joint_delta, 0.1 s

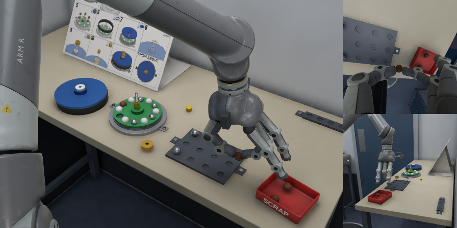R joints -46 46 -62 110 26 57 31, 581 -55 77, 4 -18 -98, 18 -97 19, 12, tips 0 -21 158, 30 95 176, 0 15 160, -30 99 175. Torso joints 755. Camera -36 -309 701, 64 46 -61, 58 -81 0

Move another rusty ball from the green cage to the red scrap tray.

R559525492480512523516488t500505497i500500500m500492496r500501500
